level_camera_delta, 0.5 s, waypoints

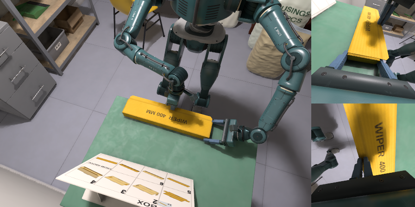R 52 825 447, -6 99 -10, -32 -12 -94, 6. L 211 856 331, -82 50 28, 33 1 94, 84. Base. Camera 871, -3 87 49, 100 4 0

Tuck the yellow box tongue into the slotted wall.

R499505498474500508510 L500501500500500500499 B500500500
